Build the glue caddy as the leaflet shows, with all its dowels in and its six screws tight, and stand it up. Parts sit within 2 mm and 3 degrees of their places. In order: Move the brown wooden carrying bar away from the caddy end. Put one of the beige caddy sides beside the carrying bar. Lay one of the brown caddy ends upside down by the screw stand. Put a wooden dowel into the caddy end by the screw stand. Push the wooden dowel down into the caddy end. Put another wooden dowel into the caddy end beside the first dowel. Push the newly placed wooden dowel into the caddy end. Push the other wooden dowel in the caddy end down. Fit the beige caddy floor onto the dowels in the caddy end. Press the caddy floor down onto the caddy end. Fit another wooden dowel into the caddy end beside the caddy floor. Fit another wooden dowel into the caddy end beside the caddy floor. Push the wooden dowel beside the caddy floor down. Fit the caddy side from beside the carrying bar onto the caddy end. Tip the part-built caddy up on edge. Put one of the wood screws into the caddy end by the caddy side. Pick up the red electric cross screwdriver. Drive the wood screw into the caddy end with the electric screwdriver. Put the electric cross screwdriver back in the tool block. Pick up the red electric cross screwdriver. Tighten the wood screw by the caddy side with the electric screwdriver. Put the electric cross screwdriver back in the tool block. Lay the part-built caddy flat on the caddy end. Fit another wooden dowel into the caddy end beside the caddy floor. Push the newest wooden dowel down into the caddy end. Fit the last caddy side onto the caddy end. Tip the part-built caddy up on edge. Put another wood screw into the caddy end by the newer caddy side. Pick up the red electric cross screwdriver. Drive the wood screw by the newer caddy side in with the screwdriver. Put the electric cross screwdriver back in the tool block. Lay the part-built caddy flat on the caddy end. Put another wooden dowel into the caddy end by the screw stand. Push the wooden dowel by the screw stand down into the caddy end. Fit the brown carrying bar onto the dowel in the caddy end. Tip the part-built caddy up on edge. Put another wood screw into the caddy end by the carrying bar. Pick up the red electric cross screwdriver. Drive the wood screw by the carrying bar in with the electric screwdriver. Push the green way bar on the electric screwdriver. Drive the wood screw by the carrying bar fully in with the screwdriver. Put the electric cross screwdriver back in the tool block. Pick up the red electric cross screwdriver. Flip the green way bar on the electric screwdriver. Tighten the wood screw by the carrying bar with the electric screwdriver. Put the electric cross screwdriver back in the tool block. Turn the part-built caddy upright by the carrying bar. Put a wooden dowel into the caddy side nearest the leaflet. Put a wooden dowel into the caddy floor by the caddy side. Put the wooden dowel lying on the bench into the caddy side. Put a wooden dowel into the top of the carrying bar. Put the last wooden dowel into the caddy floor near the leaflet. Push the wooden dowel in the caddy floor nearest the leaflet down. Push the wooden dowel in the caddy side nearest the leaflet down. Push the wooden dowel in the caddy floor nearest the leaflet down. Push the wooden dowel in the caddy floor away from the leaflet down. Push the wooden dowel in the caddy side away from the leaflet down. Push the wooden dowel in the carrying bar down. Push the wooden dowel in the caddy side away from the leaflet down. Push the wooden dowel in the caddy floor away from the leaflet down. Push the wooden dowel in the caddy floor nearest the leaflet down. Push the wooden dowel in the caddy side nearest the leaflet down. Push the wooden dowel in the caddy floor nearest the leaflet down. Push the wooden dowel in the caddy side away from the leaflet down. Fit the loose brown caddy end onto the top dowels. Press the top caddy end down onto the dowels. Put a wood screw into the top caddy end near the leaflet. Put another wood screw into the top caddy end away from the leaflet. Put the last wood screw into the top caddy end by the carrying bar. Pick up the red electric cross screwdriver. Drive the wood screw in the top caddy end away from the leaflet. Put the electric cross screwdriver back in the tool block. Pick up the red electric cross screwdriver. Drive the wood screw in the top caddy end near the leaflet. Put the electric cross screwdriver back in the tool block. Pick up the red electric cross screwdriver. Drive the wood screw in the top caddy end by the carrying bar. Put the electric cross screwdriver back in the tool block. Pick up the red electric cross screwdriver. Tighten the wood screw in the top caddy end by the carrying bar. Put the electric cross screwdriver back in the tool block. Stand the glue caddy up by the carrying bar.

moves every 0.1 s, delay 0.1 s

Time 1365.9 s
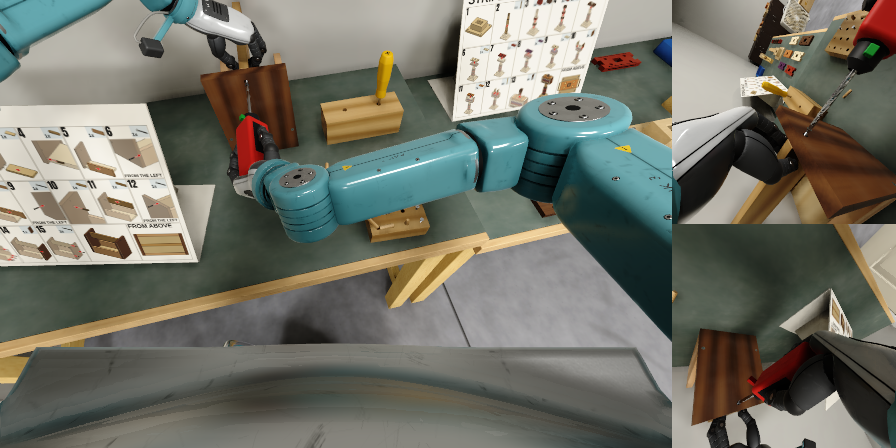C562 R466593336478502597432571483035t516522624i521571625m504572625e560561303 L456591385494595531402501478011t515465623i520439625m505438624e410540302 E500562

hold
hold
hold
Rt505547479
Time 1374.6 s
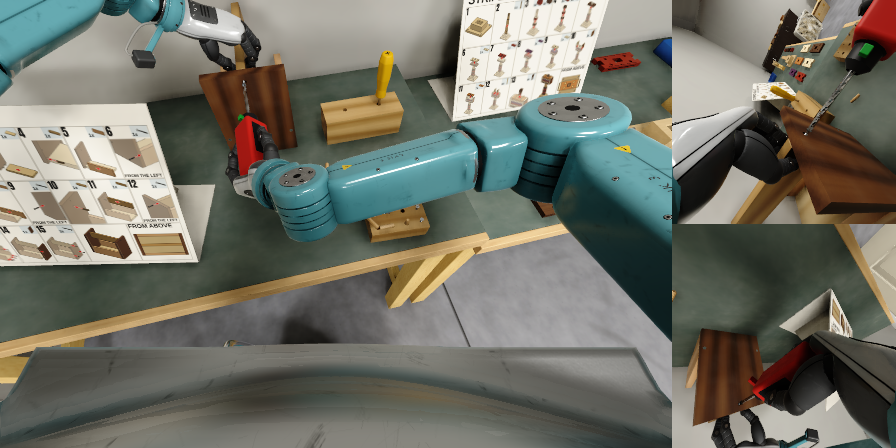C562 R466593336477503597432571482035t516522624i520571625m502572625e560561304 L454591385505594533403513479011t516465623i522439625m504438624e406544300 E500562

hold
hold
hold
Rt505546479m502482493
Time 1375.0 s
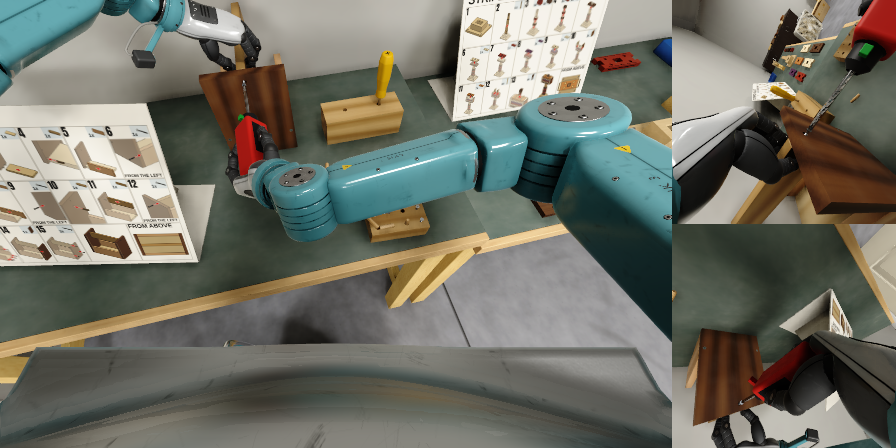C562 R466593336477503597432571482035t516522624i520571625m502571625e560561304 L454591385505594533403513479011t516465623i522439625m504438624e406544300 E500562

hold
hold
hold
hold
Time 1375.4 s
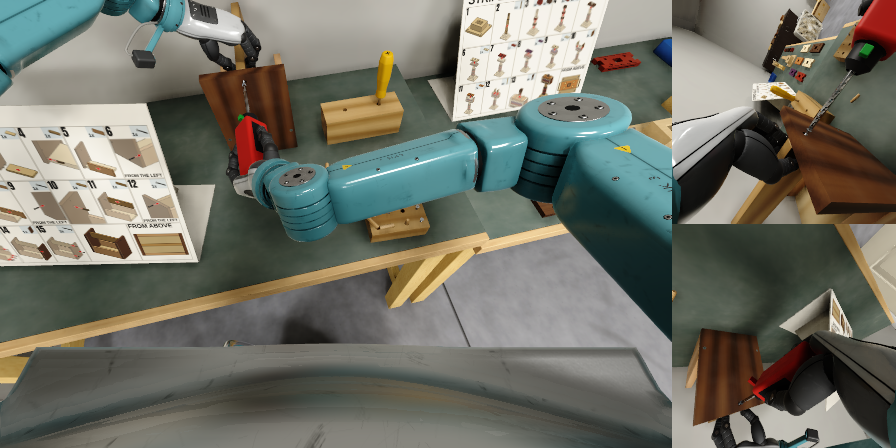C562 R466593336477503597432571482035t515522624i521571625m503572625e560561304 L454591385505594533403513479011t516465623i522439625m504438624e406544300 E500562

hold
hold
hold
hold
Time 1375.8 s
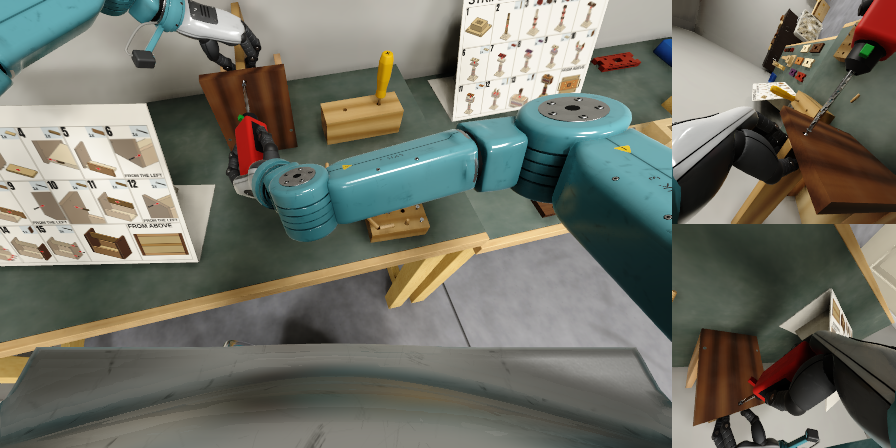C562 R466593336477503597432571482035t515522624i521571625m503572625e560561304 L454591385506594533403513479011t516465623i522439625m504438624e406544300 E500562

hold
hold
hold
hold
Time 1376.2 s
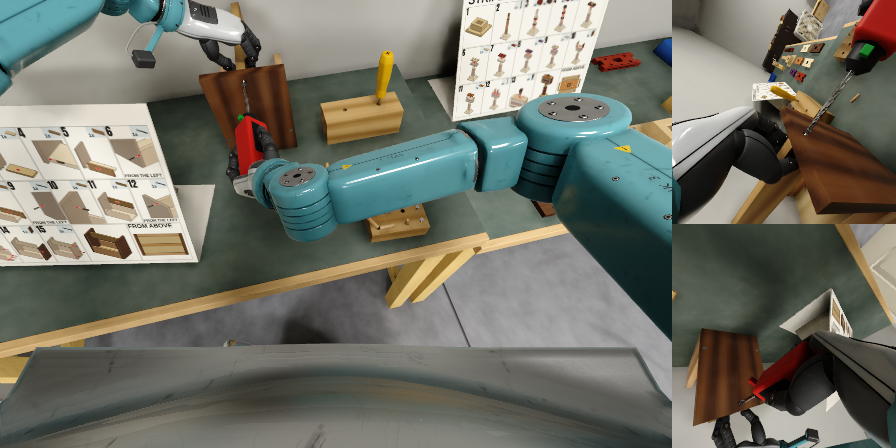C562 R466593336477503597432571482035t515522624i521571625m503572625e560561304 L454591385506594533403513479011t516465623i522439625m504438624e406544300 E500562

hold
hold
Lt507463480i497532482m500516492
hold
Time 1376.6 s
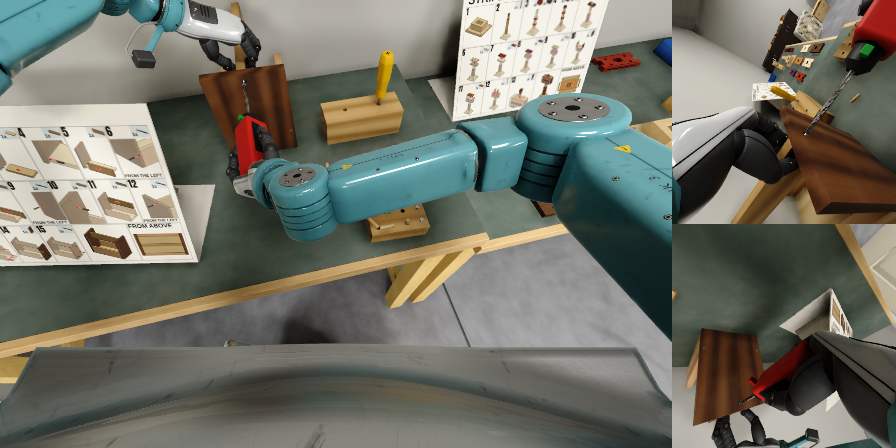C562 R466593336477503597432571482035t515522624i521571625m503572625e560561304 L454591385506594533403513479011t516465623i522439625m504438624e406544300 E500562

L498506500499500501500
L498506500499500502500
L498506500499500502500m503515493
L498506501499500502500
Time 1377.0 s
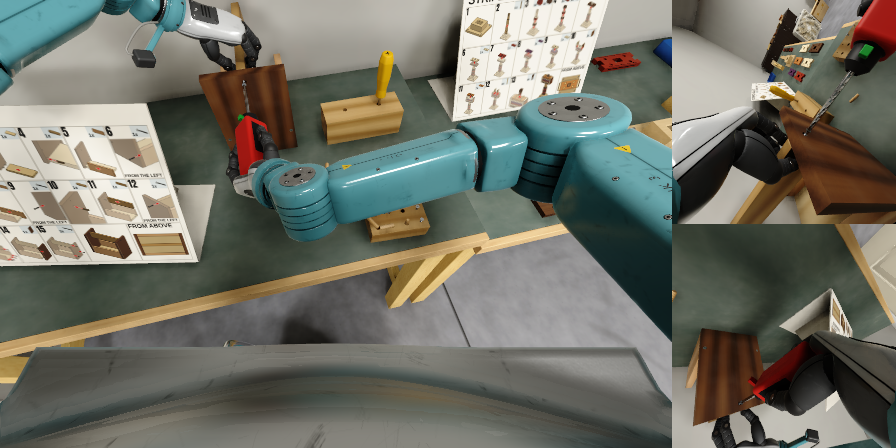C562 R466593336477503597432571482035t515522624i521571625m503572625e561561304 L454591385505594533403512479011t515465623i522440625m502438624e406543300 E500562

L498506501499500502500
Le501497501
hold
hold
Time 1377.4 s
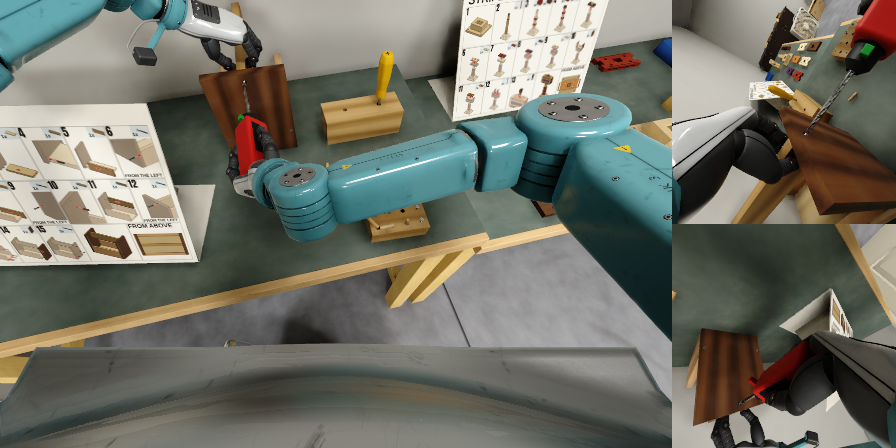C562 R466593336477503597432571482035t515522624i521571625m503572625e561561304 L455591385503594533403510479011t516465623i522440625m505438624e407542300 E500562

hold
hold
hold
hold
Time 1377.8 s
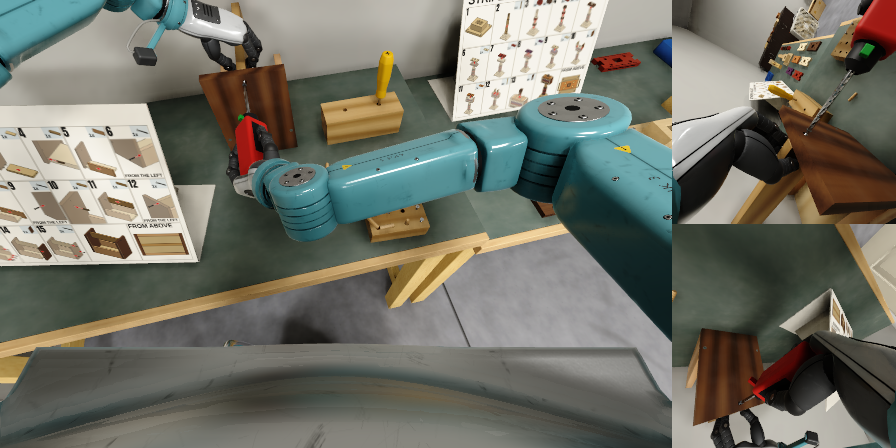C562 R466593336477503597432571482035t515522624i521571625m503572625e561561304 L455591385503594533403510479011t516465623i522440625m505438624e407542300 E500562

hold
hold
hold
hold
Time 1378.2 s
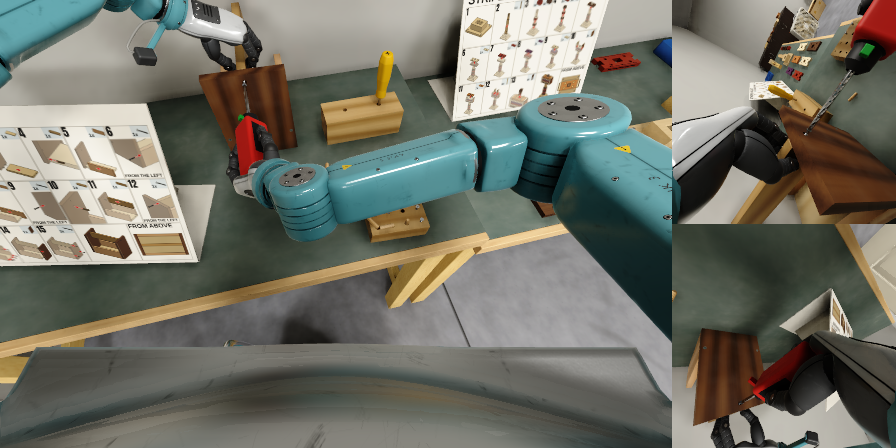C562 R466593336477503597432571482035t515522624i521571625m503572625e561561304 L455591385503594533403510479011t516465623i522440625m505438624e407542300 E500562

hold
hold
hold
hold
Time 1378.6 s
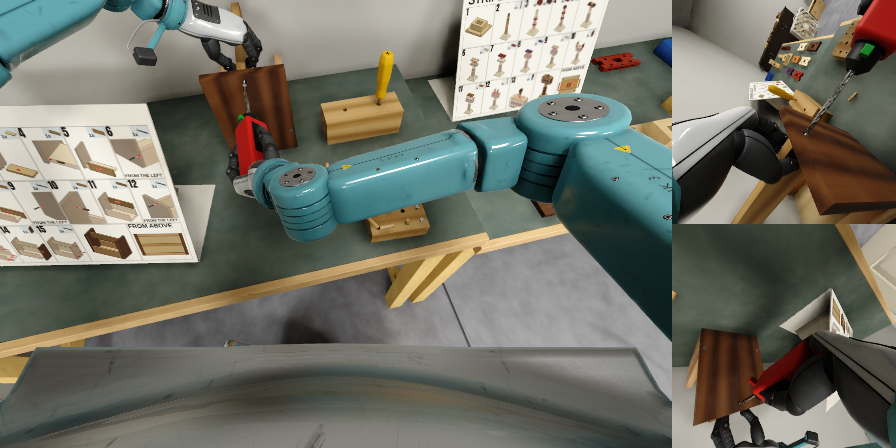C562 R466593336477503597432571482035t515522624i521571625m503572625e561561304 L454591385503594533403510479011t516465623i522440625m505438624e407542300 E500562

hold
hold
hold
hold
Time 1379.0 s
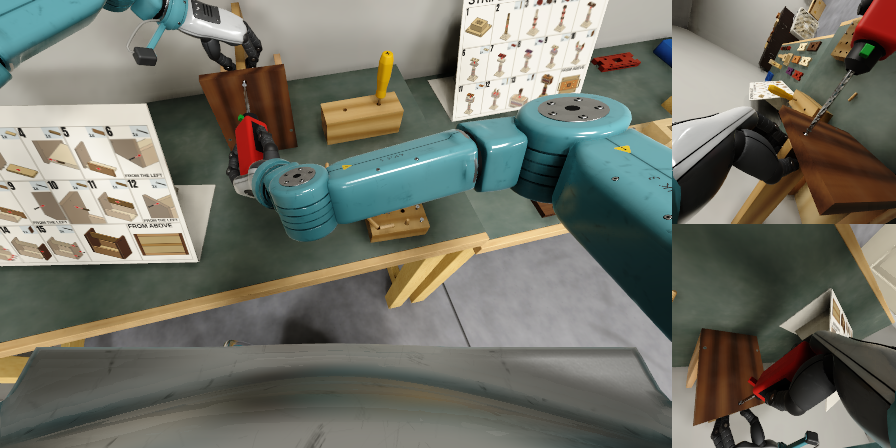C562 R466593336477503597432571482035t515522624i521571625m503572625e561561304 L454591385503594533403510479011t516465623i522440625m505438624e407542300 E500562

hold
hold
hold
hold
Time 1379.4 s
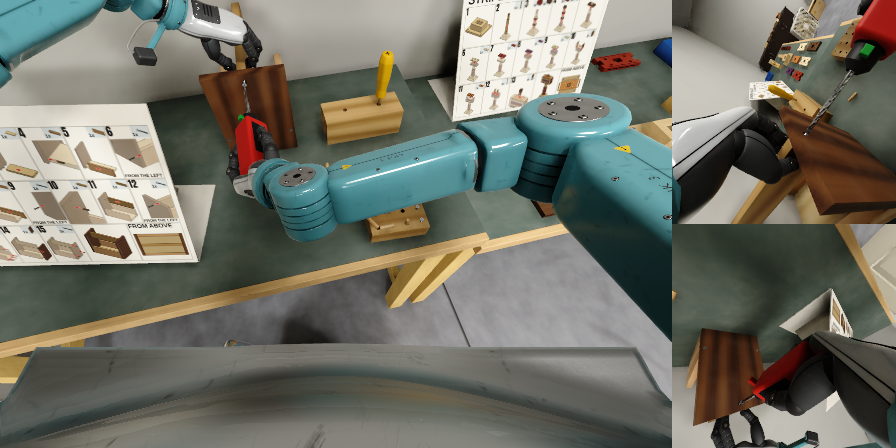C562 R466593336477503597432571482035t515522624i521571625m503572625e561561304 L455591385503594533403510479011t516465623i522440625m505438624e407542300 E500562

Lt505463480i497533481m500516492
hold
hold
hold
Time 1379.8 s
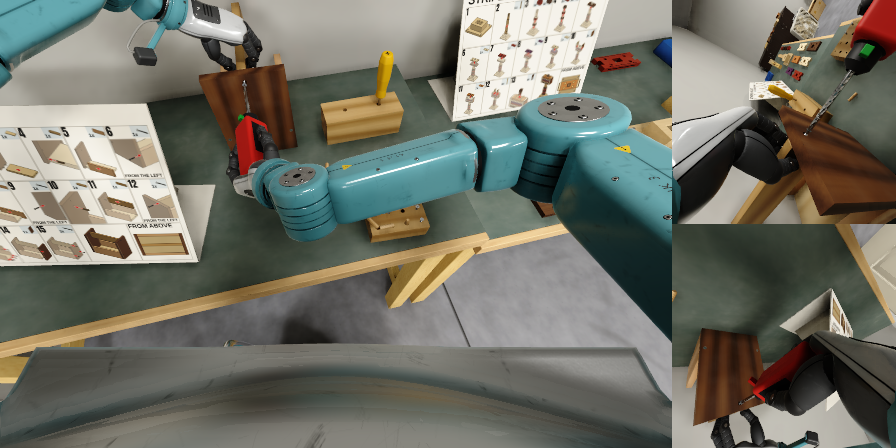C562 R466593336477503597432571482035t515522624i521571625m503572625e560561304 L455591385503594533403510479011t516465623i522440625m504438624e407542300 E500562

hold
hold
hold
hold
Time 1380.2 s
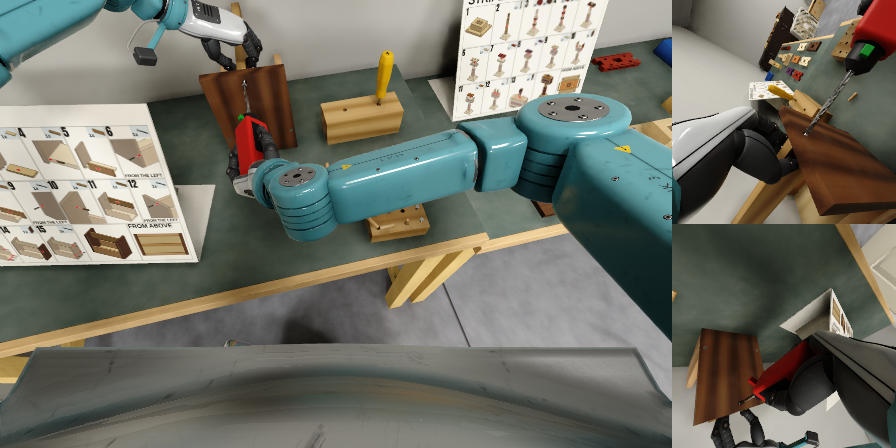C562 R466593336477503597432571482035t515522624i521571625m503572625e560561304 L455591385503594533403510479011t516465623i522440625m504438624e407542300 E500562

hold
L497506500499499502500
L498505500
R500500505 L498504500499500502500
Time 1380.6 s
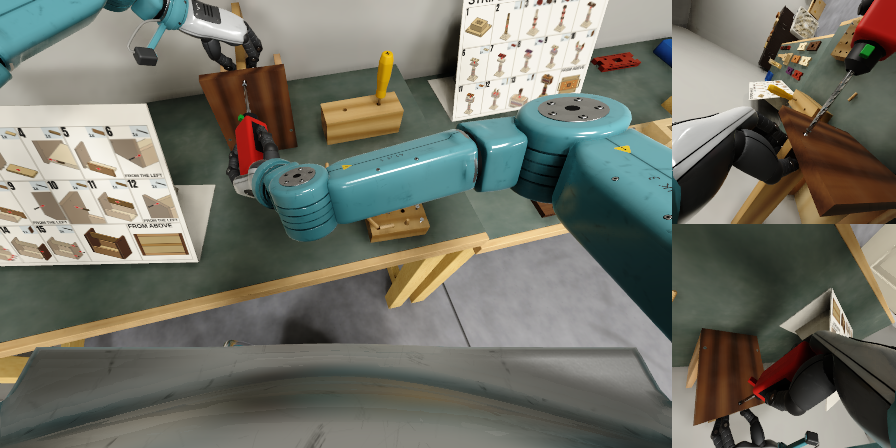C562 R466593336477503597432571482035t515522624i521571625m503572625e560561304 L455591385501594533403509478011t516465623i522440625m504438624e407541300 E500562

L499504501499500502500
L499504501499500502500
hold
hold
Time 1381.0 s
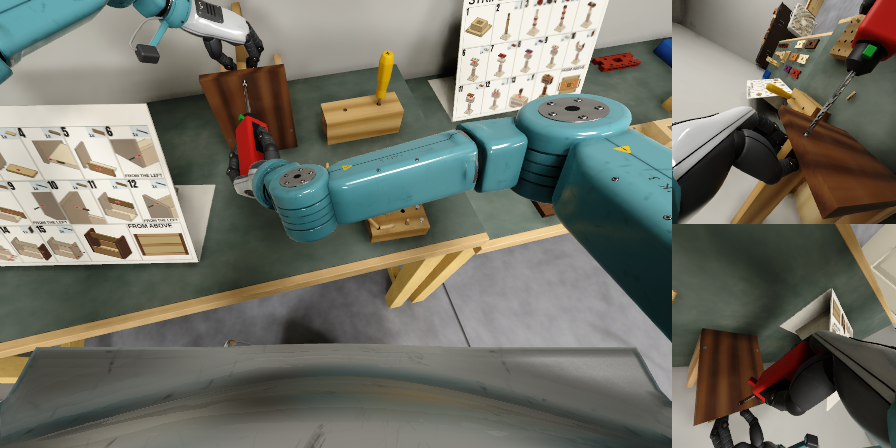C562 R466593336478502597432571483035t515522624i521571625m503572625e561561303 L455591385499595532403507478011t516466623i522440625m504439624e408541301 E500562

hold
hold
hold
hold
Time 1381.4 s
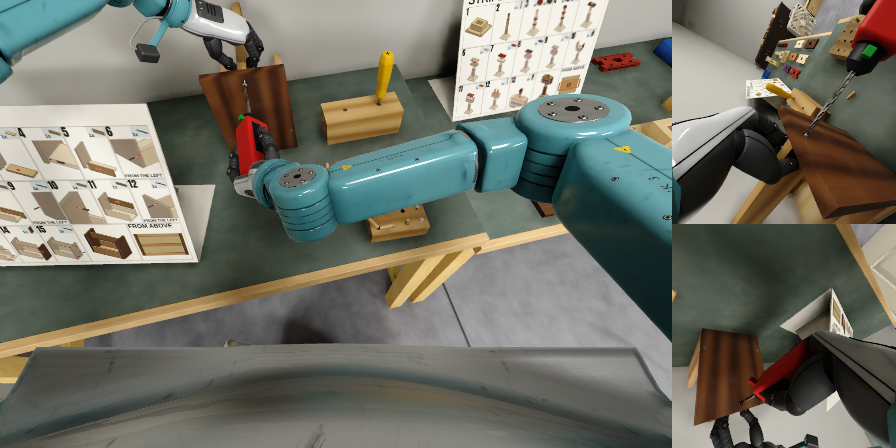C562 R466593336478502597432571483035t515522624i521571625m503572625e561561303 L455591385499595532403507478011t516466623i522440625m504439624e408541301 E500562

hold
hold
hold
hold
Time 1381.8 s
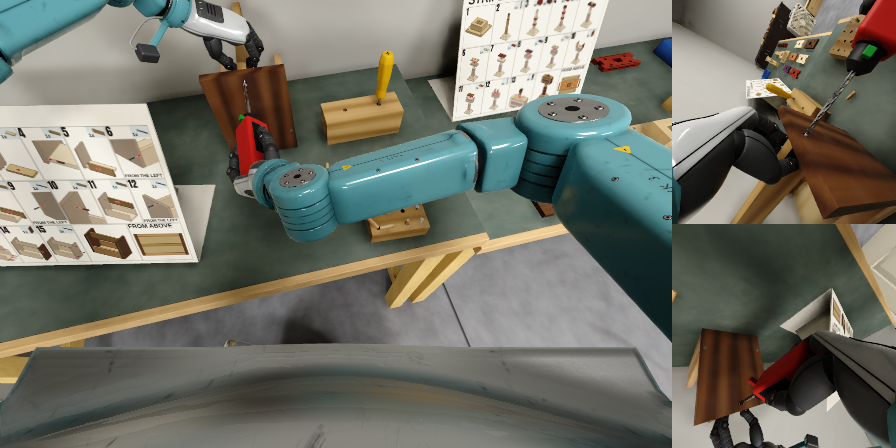C562 R466593336478502597432571483035t515522624i521571625m503572625e561561303 L455591385499595532403507478011t516466623i522440625m504439624e408541301 E500562

hold
hold
hold
hold
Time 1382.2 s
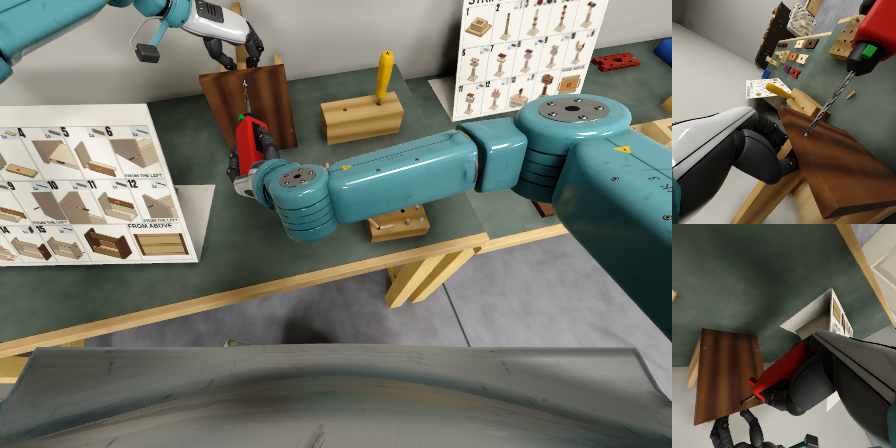C562 R466593336478502597432571483035t515522624i521571625m503572625e561561303 L455591385499595532403507478011t516466623i522440625m504439624e408541301 E500562

hold
hold
hold
hold
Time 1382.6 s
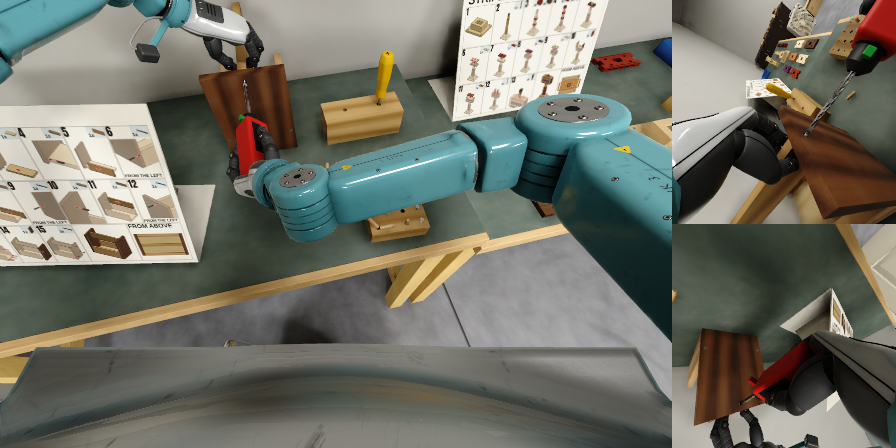C562 R466593336478502597432571483035t515522624i521571625m503572625e561561303 L455591385499595532403507478011t516466623i522440625m504439624e408541301 E500562

hold
hold
hold
hold
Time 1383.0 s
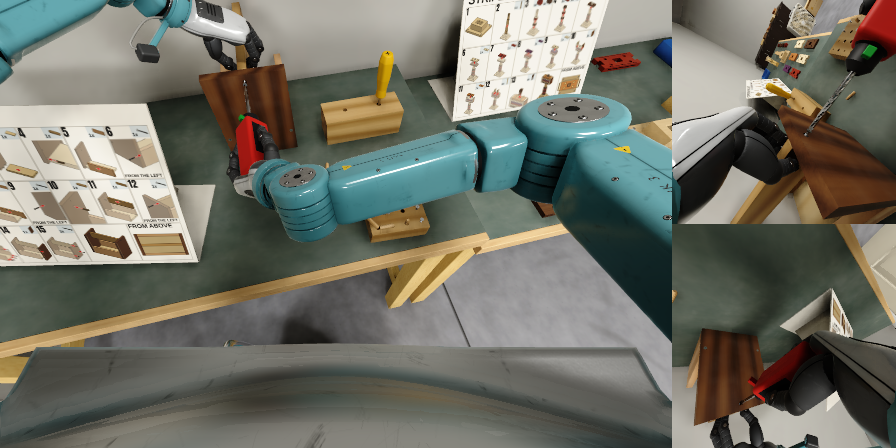C562 R466593336478502597432571483035t515522624i521571625m503572625e561561303 L455591385499595532403507478011t516466623i522440625m504439624e408541301 E500562

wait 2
L497504500
L497504500499500499500
hold
L497504500500500499500
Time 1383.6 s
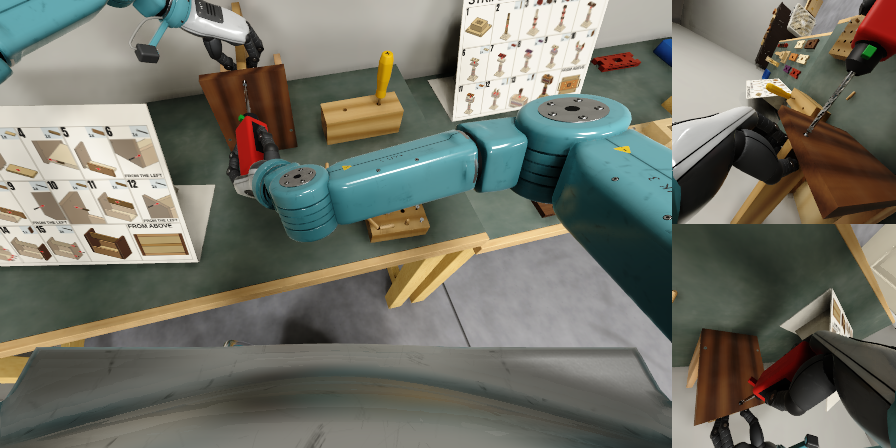C562 R466593336478502597432571482035t515522624i521571625m503572625e561561303 L455591385500595532403507478011t516466623i522440625m504439624e408541301 E500562

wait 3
R499499506
R499499507
R500499508
R500499509 L496503500500500499500
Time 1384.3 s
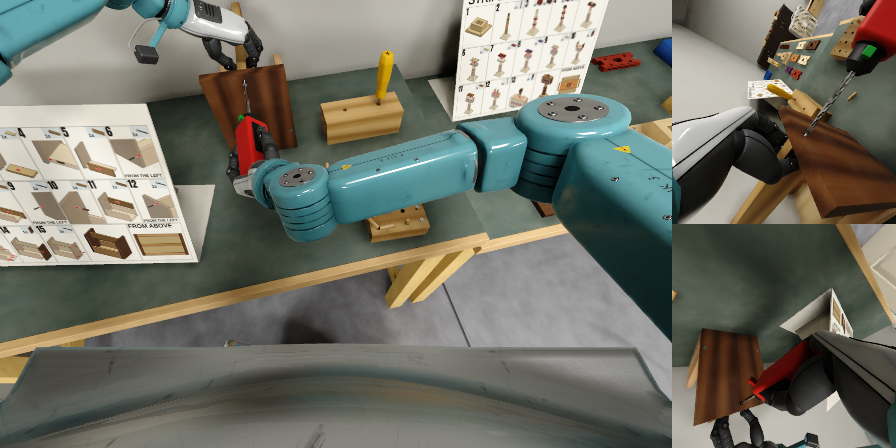C562 R466593336477503597432571482035t515522624i521571625m503572625e561561303 L455591385501595532403508478011t515466623i522440625m504439624e407541301 E500562

hold
hold
hold
hold
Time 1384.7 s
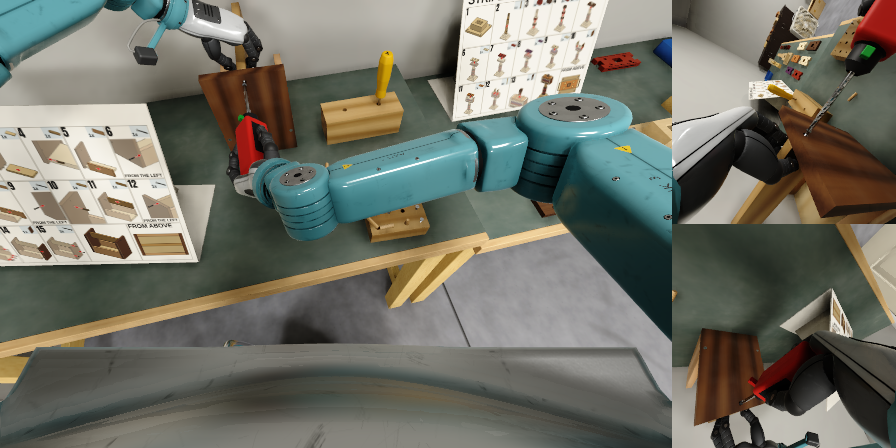C562 R466593337477503597432571482035t514522624i521571625m503572625e561561304 L455591385502594533403509478011t516466623i522440625m504439624e407542300 E500562

hold
hold
hold
hold
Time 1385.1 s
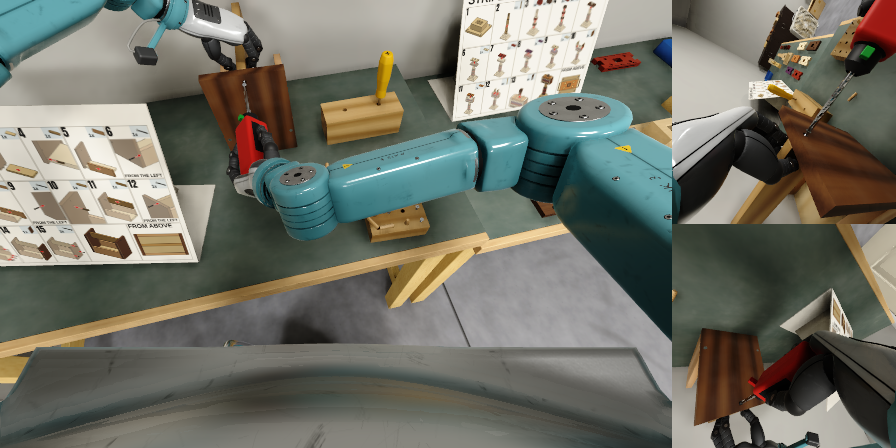C562 R466593337477503597432571482035t514522624i521571625m503572625e561561304 L455591385502594533403509478011t516466623i522440625m504439624e407542300 E500562

hold
hold
hold
hold
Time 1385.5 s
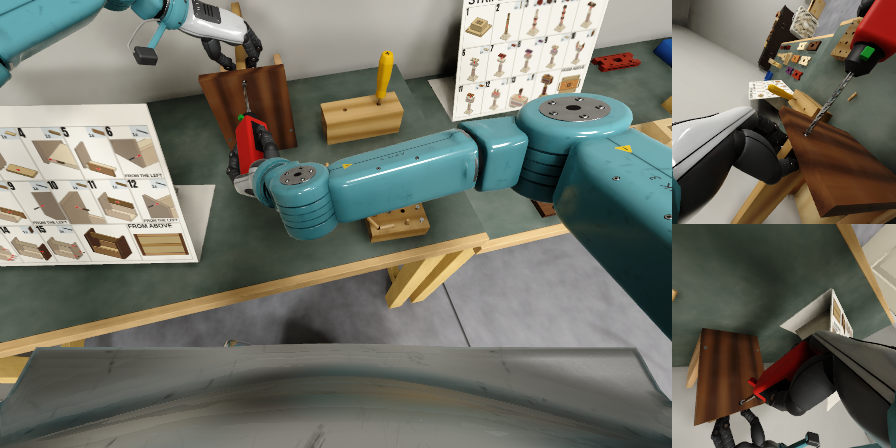C562 R466593337477503597432571482035t514522624i521571625m503572625e561561304 L455591385502594533403510478011t516466623i522440625m504439624e407542300 E500562

hold
Li498533480
hold
hold
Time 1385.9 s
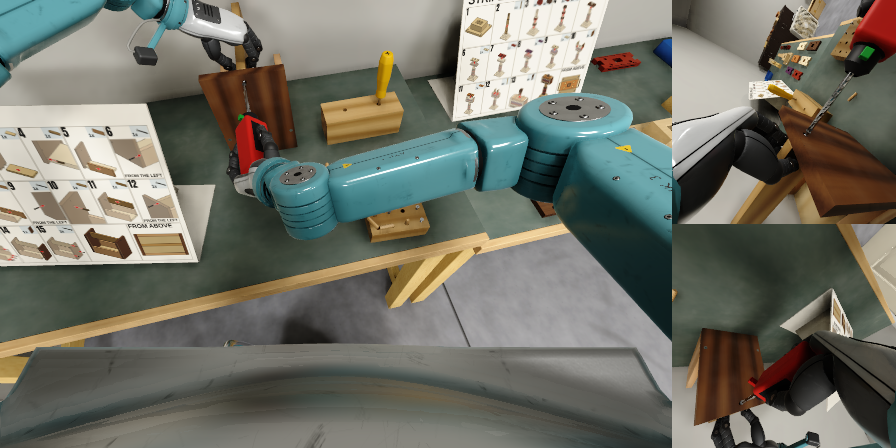C562 R466593337477503597432571482035t514522624i521571625m503572625e561561304 L455591385502594533403510478011t516466623i521440624m504439624e407542300 E500562

hold
hold
hold
hold
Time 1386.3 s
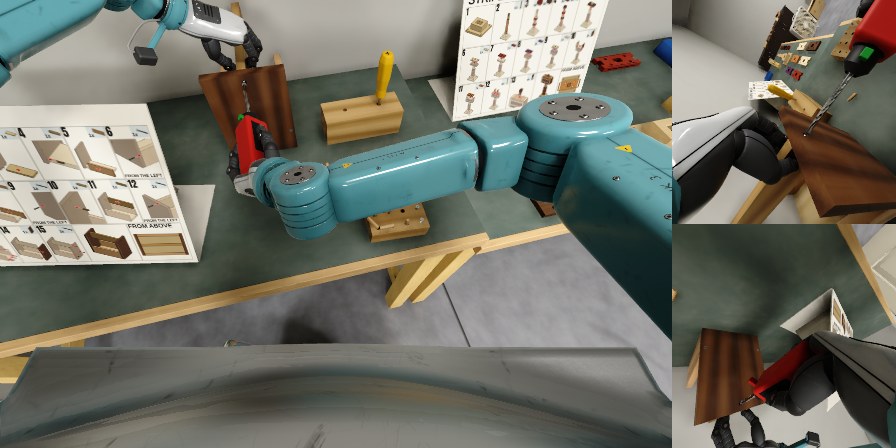C562 R466593337477503597432571482035t514522624i521571625m503572625e561561304 L455591385502595533403510479011t515466623i521440624m504439624e407542300 E500562

hold
hold
hold
hold
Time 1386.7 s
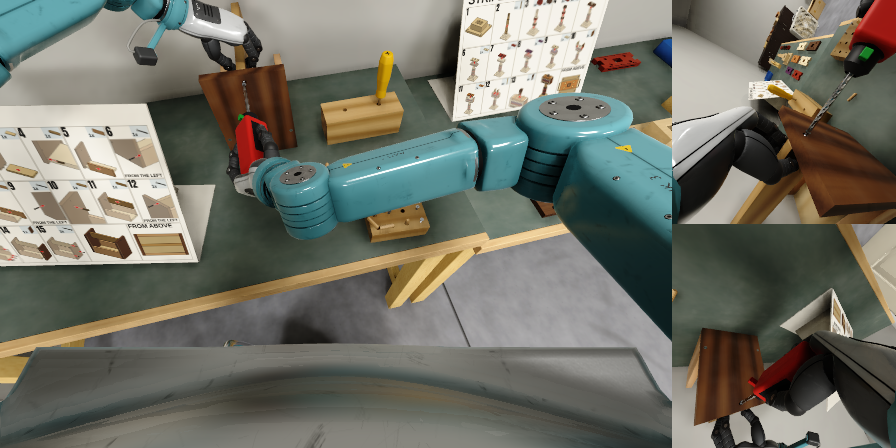C562 R466593337477503597432571482035t514522624i521571625m503572625e561561304 L455591385502595533403510479011t515466623i521440624m504439624e407542300 E500562

hold
hold
hold
hold
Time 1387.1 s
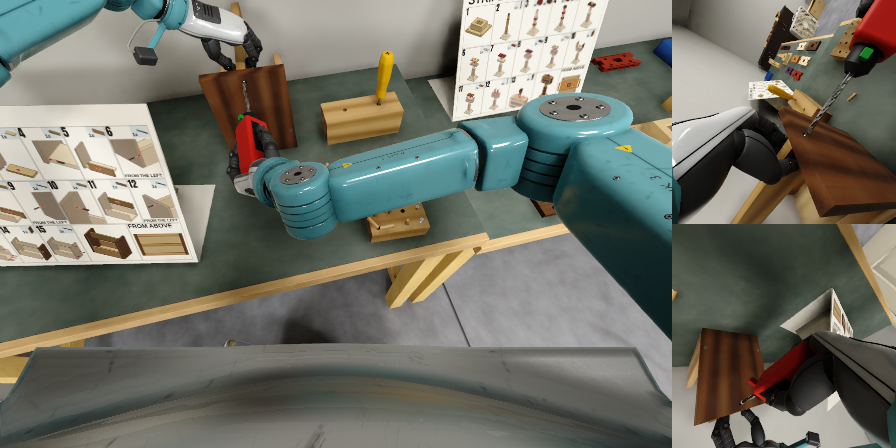C562 R466593337477503597432571482035t514522624i521571625m503572625e561561304 L455591385502595533403510479011t515466623i521440624m504439624e407542300 E500562

Rt508546480i499468487m501480492
hold
hold
hold
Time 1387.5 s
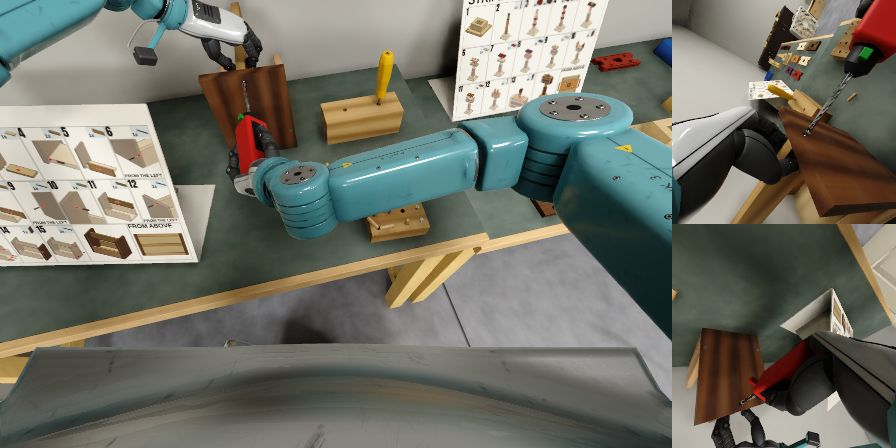C562 R466593337477503597432571482035t515522624i520571625m502572625e561561304 L455591385502595533403510479011t515466623i521440624m504439624e407542300 E500562

hold
R499499508
hold
R500499509
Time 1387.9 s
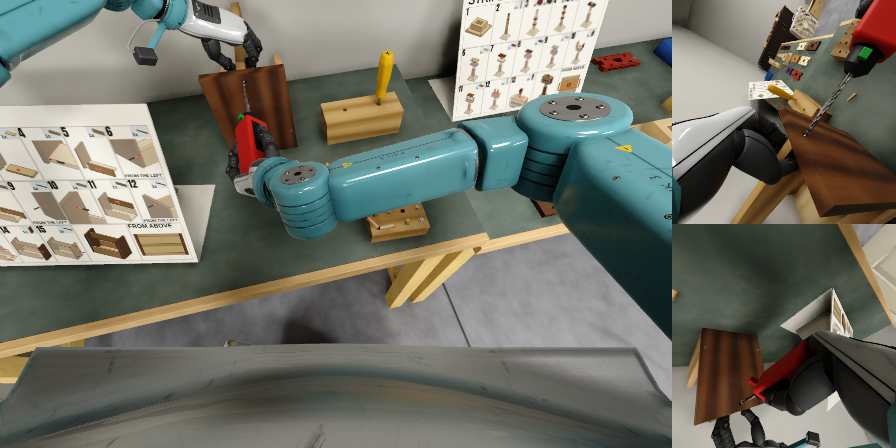C562 R466593337477503597432571482035t515522624i520571625m502572625e561561304 L455591385502595533403510479011t515466623i521440624m504439624e407542300 E500562

R500499510
hold
hold
hold
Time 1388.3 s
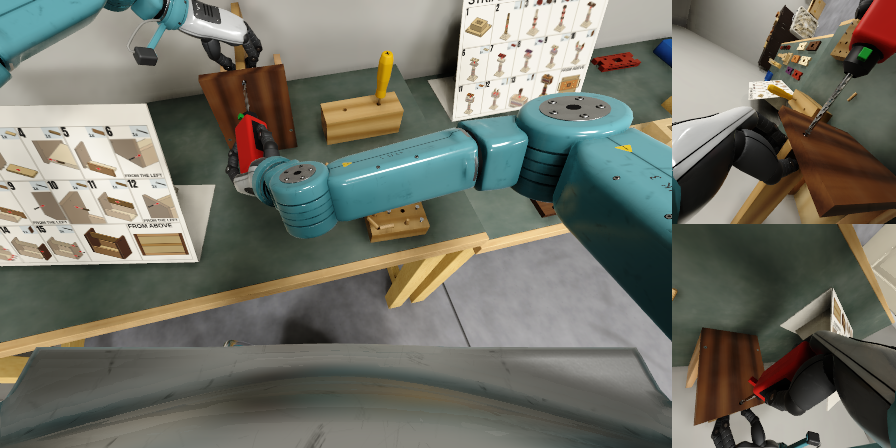C562 R466593337477503597432571482035t515522624i520571625m502572625e561561304 L455591385502594533403510479011t515466623i521440624m504439624e407542300 E500562

hold
hold
hold
hold
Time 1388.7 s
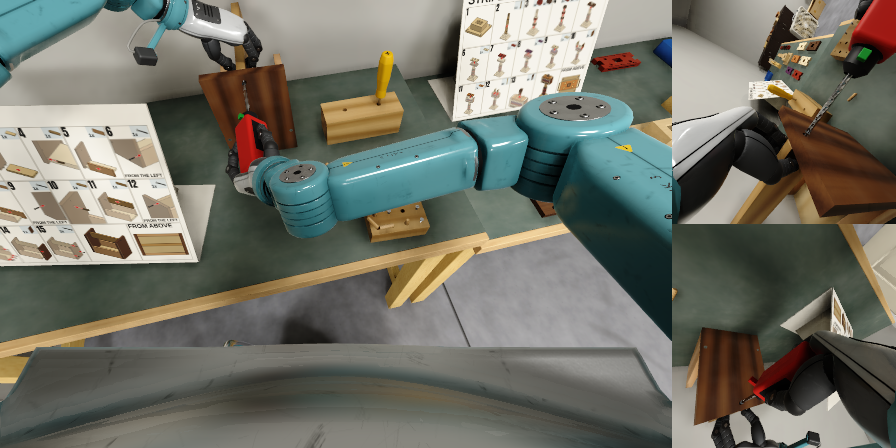C562 R466593337477503597432571482035t515522624i520571625m502572625e561561304 L455591385502594533403510479011t515466623i521440624m504439624e407542300 E500562

hold
Rt506546480i500467487m502481493
hold
Ri498469488
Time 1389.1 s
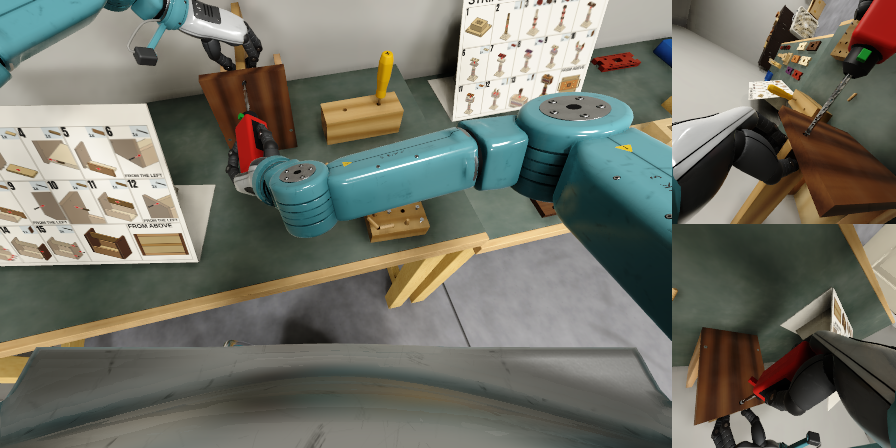C562 R466593337477503597432571482035t514522624i525571625m503573625e561560304 L455591385502595533403510479011t515466623i520440624m504439624e407542300 E500562

Ri493473490m501479492
hold
Rt509546480i493472489m500478492
Ri496470488
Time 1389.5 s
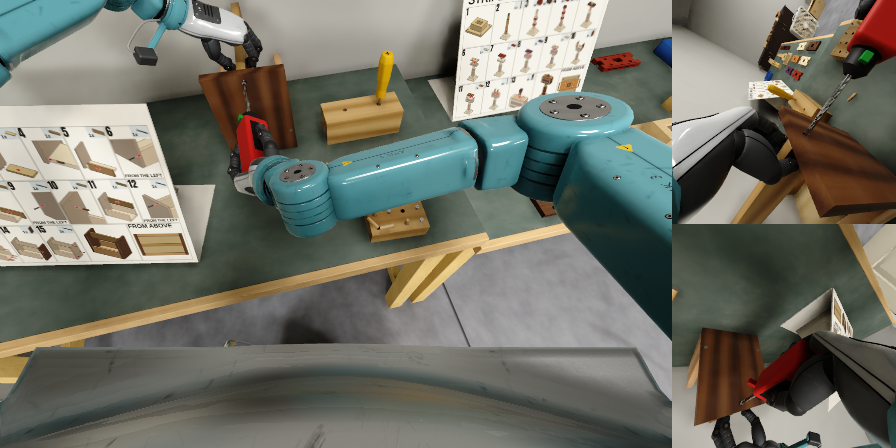C562 R466593337477503597432571482035t513522624i524571625m504574625e561560304 L455591385502595533403510479011t515466623i520440624m504439624e407542300 E500562

hold
hold
Rt510546480
hold
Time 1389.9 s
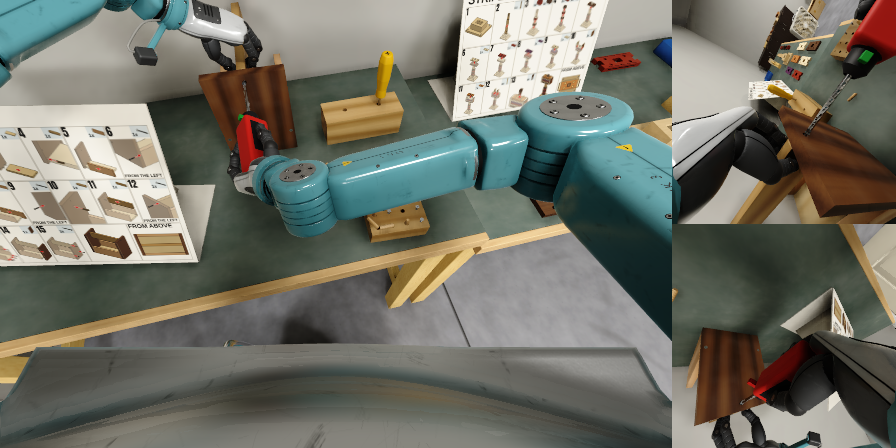C562 R466593338477503597432571482035t513522624i524571625m504574625e561560304 L455591385502595533403510479011t515466623i520440624m504439624e407542300 E500562

hold
hold
hold
Rt511546480
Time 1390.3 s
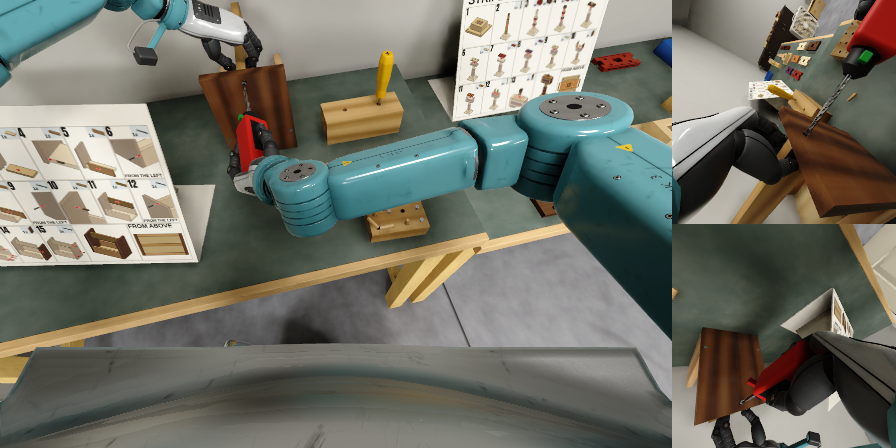C562 R466593338477503597432571482035t514522624i525571625m504573625e561560304 L455592385502595533403510479011t515466623i520440624m504439624e407542300 E500562

hold
hold
hold
hold
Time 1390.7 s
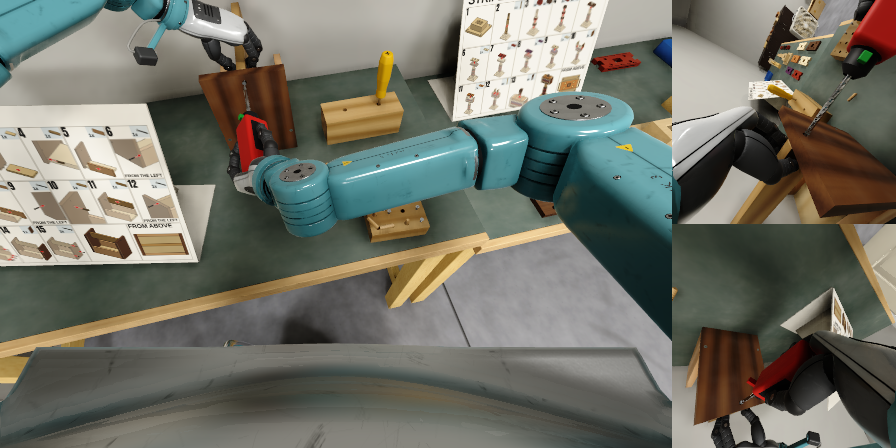C562 R466593338477503597432571482035t515522624i525571625m504573625e561560304 L455592385502595533403510479011t515466623i520440624m504439624e407542300 E500562

hold
hold
hold
Rt510546479i495469487
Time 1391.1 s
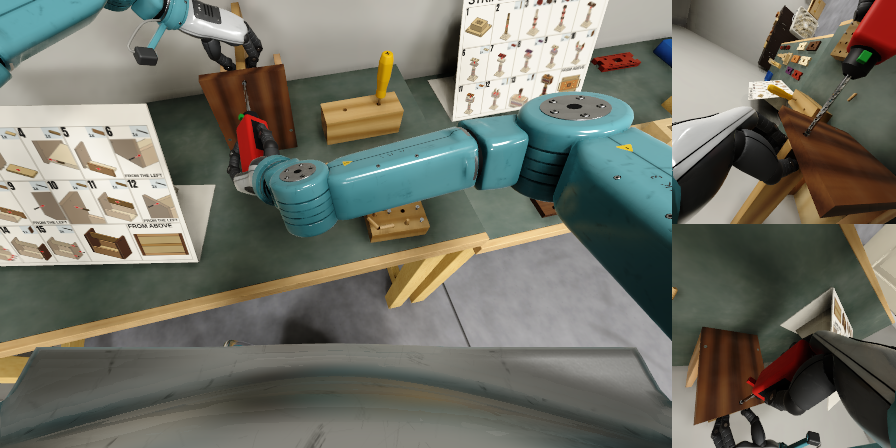C562 R466593338477502597432571482035t516522624i525571625m504573625e561560304 L455592385502595533403510479011t515466623i520440624m504439624e407542300 E500562

R500499508
R499499509 L497503500
R499499510t504546480i505467487m502484494 L497503500499500501500t505462480
R500499511 L498503501
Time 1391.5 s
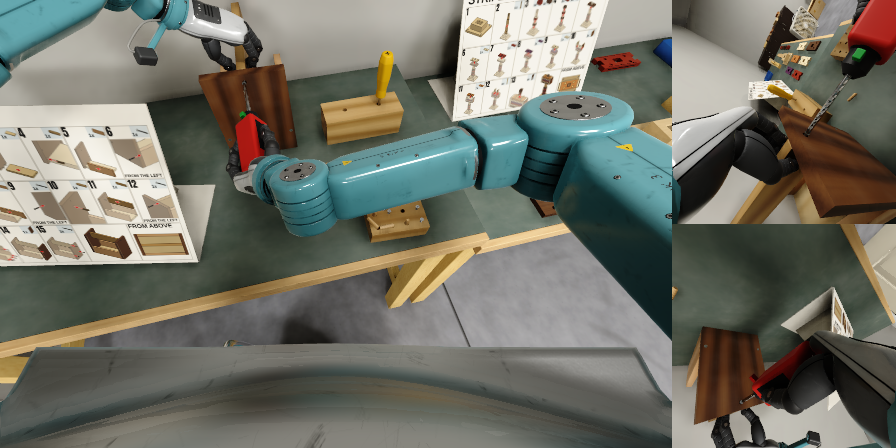C562 R466593338477502597432571482033t522522624i515571624m502569624e560560304 L455592385502594533403509479011t515466623i520440624m504439624e407542300 E500562

R500499512t500547478i505469489m503485495
hold
R499499512
hold
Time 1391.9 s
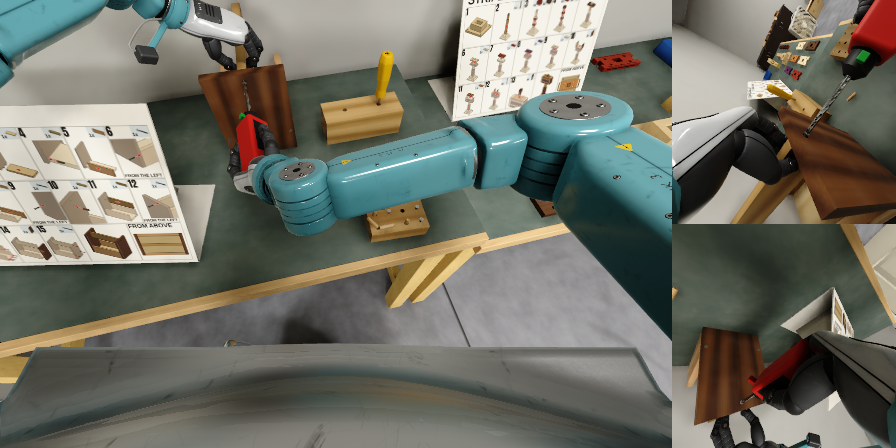C562 R466593338477503597432571482035t513522624i526570625m506574626e560560304 L455592385501595532403508479011t515466623i520440624m504439624e407542301 E500562

Rt509546479m498479493
hold
hold
hold
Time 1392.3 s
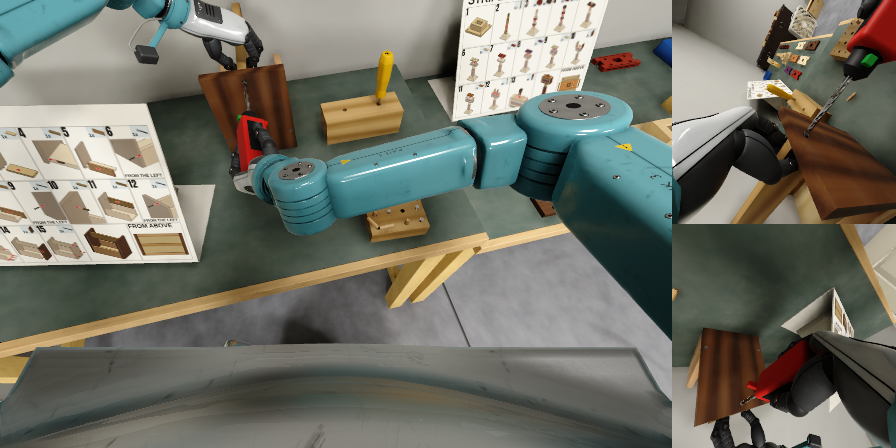C562 R466594338477503597432571482034t508523623i527569625m507576626e560560304 L455591385501595532403508479011t515466623i520440624m504439624e407542301 E500562

hold
hold
hold
hold
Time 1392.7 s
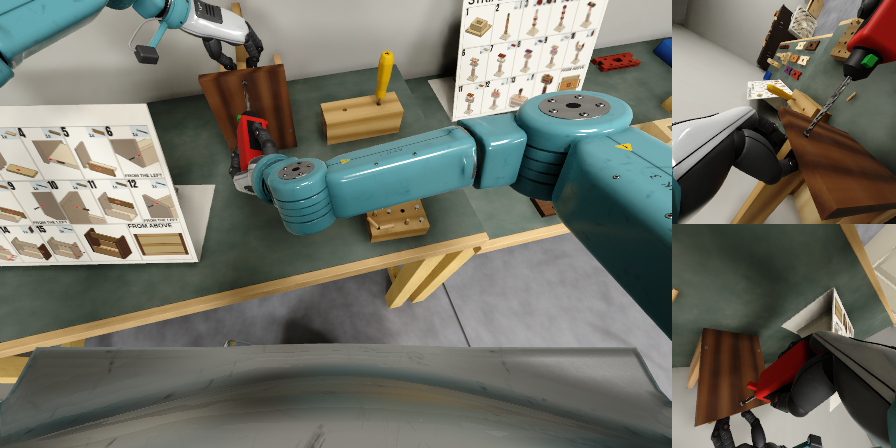C562 R466594338477503597432571482034t507523623i527569625m506576626e560560304 L455591385501595532403508479011t515466623i520440624m504439624e407542301 E500562

hold
hold
hold
hold
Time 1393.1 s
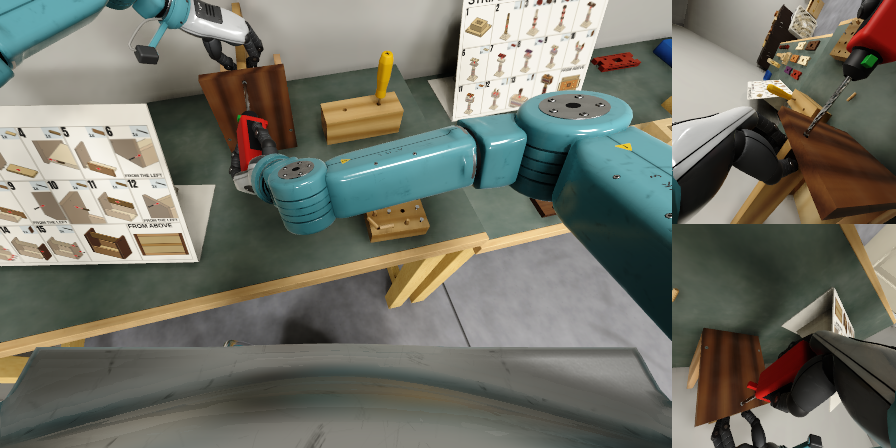C562 R466594338478503597432571482034t508523623i527569625m506576626e560560304 L455591385501595532403508479011t515466623i520440624m504439624e407542301 E500562

hold
hold
hold
hold
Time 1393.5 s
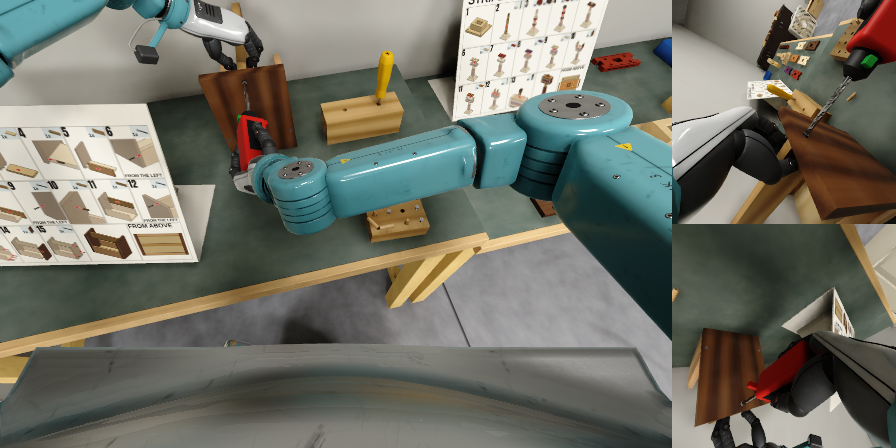C562 R466594338477503597432571482034t507523623i527569625m506576626e560560304 L455591385501595532403508479011t515466623i520440624m504439624e407542301 E500562

hold
hold
hold
hold
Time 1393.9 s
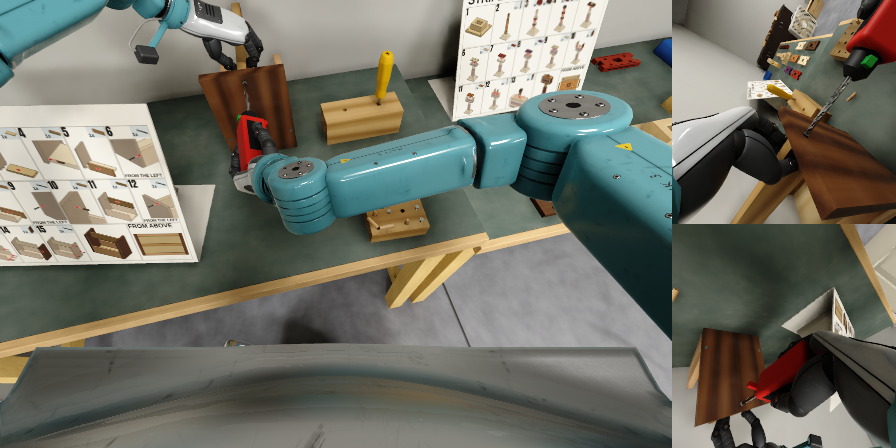C562 R466593338477504597432571482034t507523623i527569625m506576626e560560304 L455592385501595532403508479011t514466623i520440624m504439624e407542301 E500562

hold
hold
hold
hold
